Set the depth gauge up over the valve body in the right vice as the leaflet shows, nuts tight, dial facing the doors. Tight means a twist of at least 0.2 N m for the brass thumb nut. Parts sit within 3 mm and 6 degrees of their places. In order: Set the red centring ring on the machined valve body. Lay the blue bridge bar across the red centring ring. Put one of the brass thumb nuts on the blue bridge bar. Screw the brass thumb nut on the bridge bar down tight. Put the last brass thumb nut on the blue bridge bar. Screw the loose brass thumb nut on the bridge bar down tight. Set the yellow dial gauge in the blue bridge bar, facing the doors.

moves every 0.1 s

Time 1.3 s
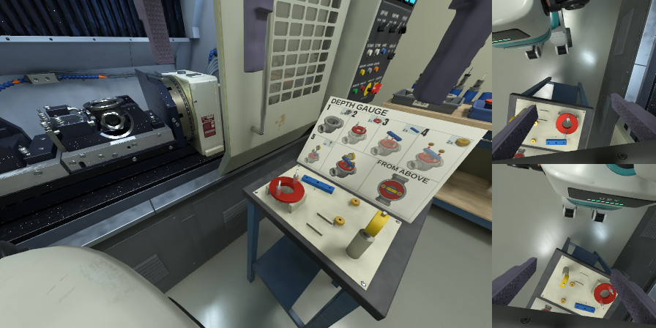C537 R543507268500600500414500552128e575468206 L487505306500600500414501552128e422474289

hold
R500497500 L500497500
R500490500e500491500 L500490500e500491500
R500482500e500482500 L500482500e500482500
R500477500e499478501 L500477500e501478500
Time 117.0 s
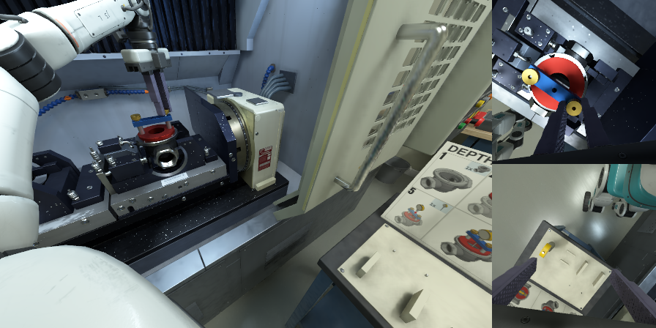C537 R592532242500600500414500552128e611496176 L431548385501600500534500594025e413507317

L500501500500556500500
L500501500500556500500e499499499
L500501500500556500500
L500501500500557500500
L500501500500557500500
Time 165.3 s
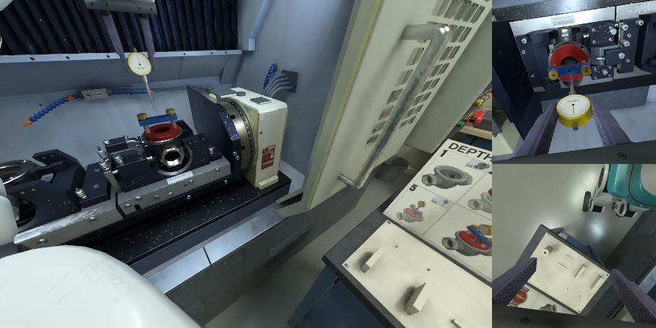C537 R592533242500600500414500552128e611496176 L424515382481594527417499445055e411493307

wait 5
L501499500
hold
hold
hold
L501506499
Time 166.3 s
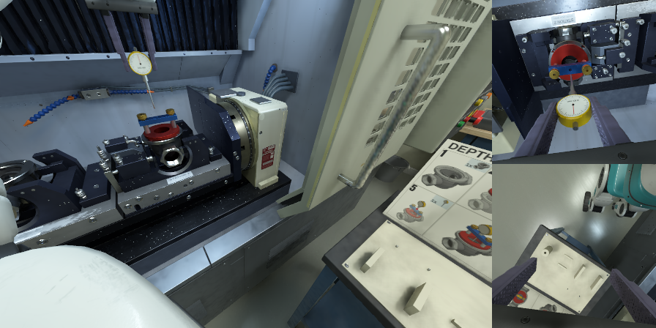C537 R592533242500600500414500552128e611496176 L425515383480594528417499445055e412493307

L501514499501501500500
L500521500
L500525500
L501527500
L501526500e488518504
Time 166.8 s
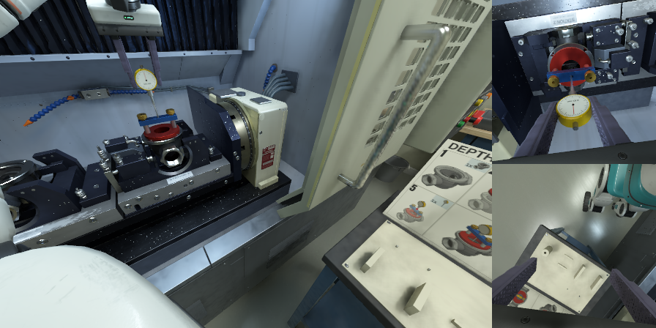C537 R592533242500600500414500552128e611496176 L425527382480594529416499446055e404500307

L500521500
L499515500
L500507500
hold
hold
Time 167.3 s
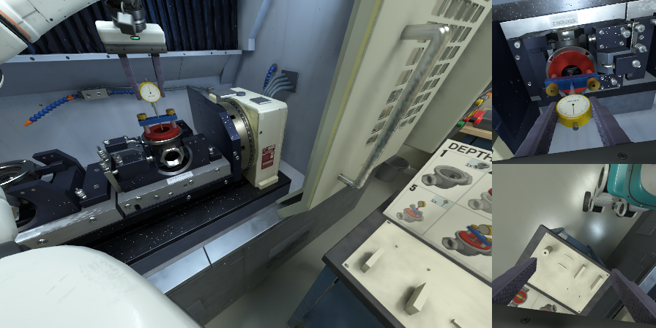C537 R592532242500600500414500552128e611496176 L425534383481594529416499446055e401505308

hold
L500500499
L500501499
L499503499499499500500
L499504500
L500505500
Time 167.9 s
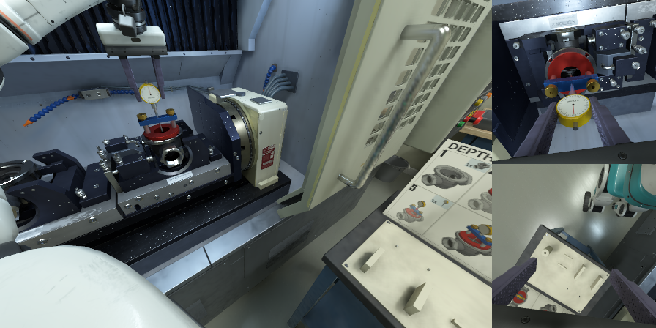C537 R592532242500600500414500552128e611496176 L425535382480594528417499445055e401505308

L500505500
L500504499
L500504499
L500505500
L500505500
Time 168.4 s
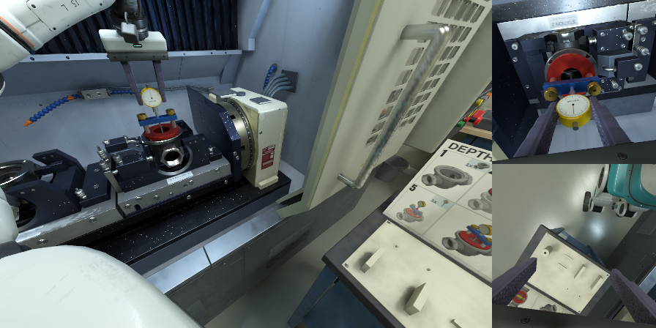C537 R592532242500600500414500552128e611496176 L425538382480594528417499445055e399507308

L500504500
L500504500
L500505499
L500505499
L500504500
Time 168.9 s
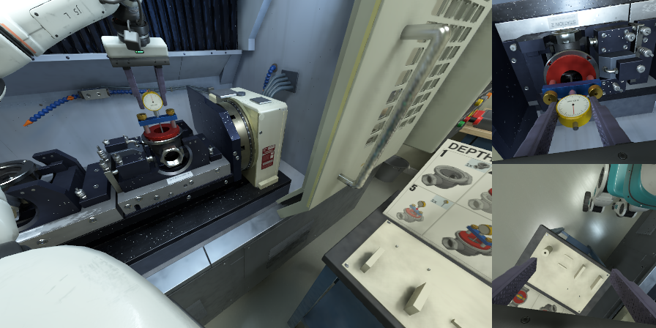C537 R592532242500600500414500552128e611496176 L425540382480594528417499445055e398509308

L500504500
L500504500
L500503500
hold
hold
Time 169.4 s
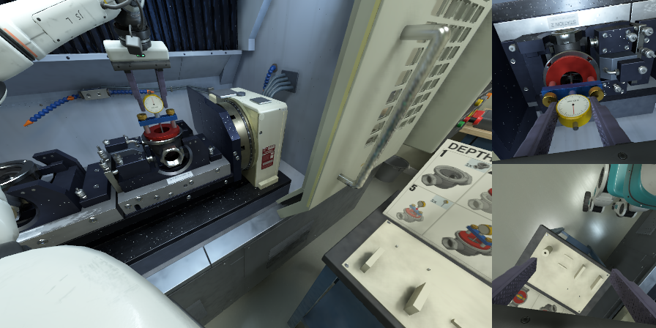C537 R592533242500600500414500552128e611496177 L425542382480594528417499445055e398509308

L500501500500500500540
L500501500500500500540
L500501500500500500540
L500501500499500500540
L500501500500500500531
hold
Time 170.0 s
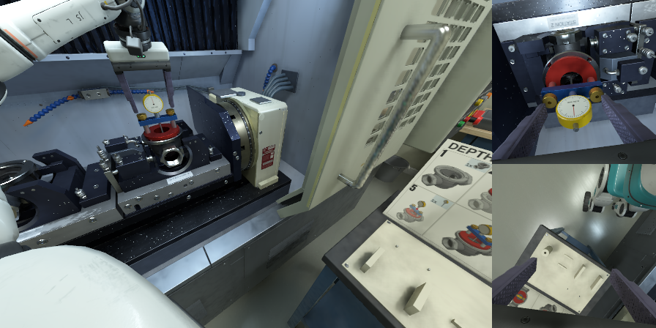C537 R592533242500600500414500552128e611496176 L425543382480594528417499445095e398510308

L500499500500500500500
hold
hold
hold
L500498499
L503486496
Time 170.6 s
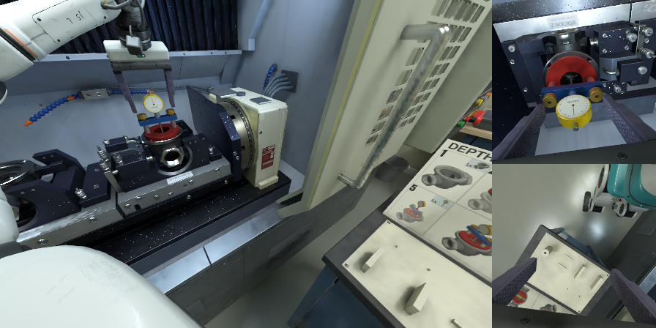C537 R592532242500600500414500552128e611496176 L425542382480594528417499445100e398509308

L508472491
L517465481500499500500
L528465472500497500500
L538477464500494500500e514477495
L545491459500491500500e515475493
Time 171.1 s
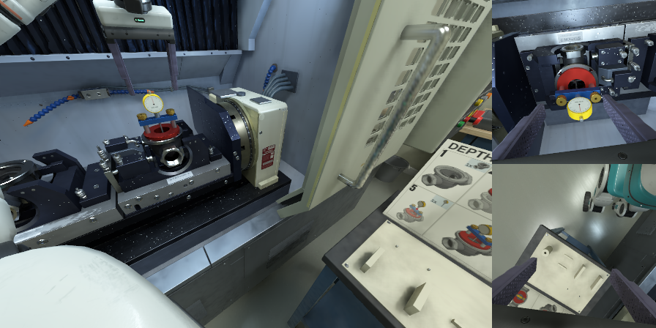C537 R592532242500600500414500552128e611496177 L435527373480594528418499442100e404500307

L546498459500489500500e517476493
L544500462499489500500e520478495
L535501469499492500500e519483497
L526501477499494499500e514488498
L514501488
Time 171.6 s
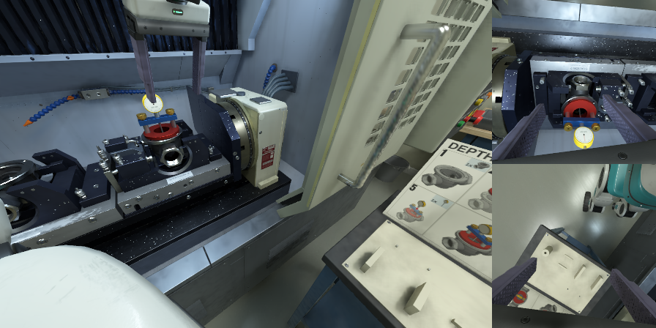C537 R592532242500600500414500552128e611496177 L458526352474594524430499428100e413489304

hold
hold
hold
L500500500
hold
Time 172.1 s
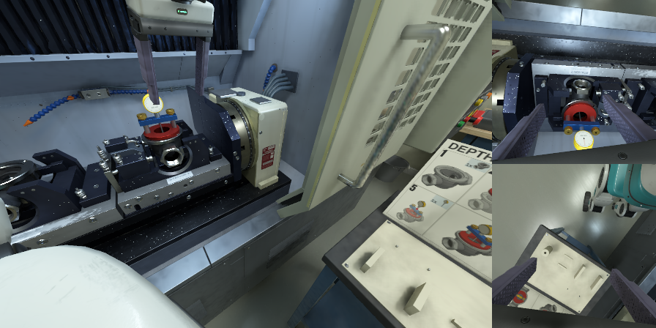C537 R592532242500600500414500552128e611496176 L459526351475594523431499428100e413489304

hold
hold
hold
hold
hold
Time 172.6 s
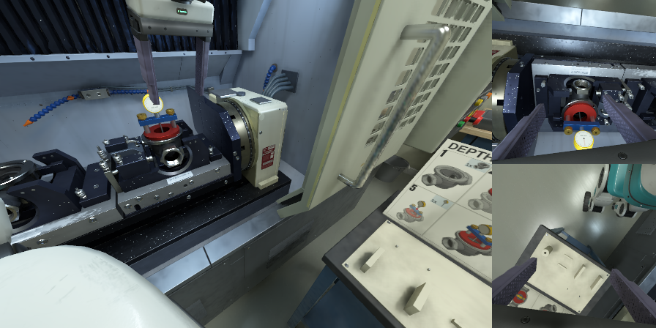C537 R592532242500600500414500552128e611496176 L459526351475594523431499428100e413489304

done
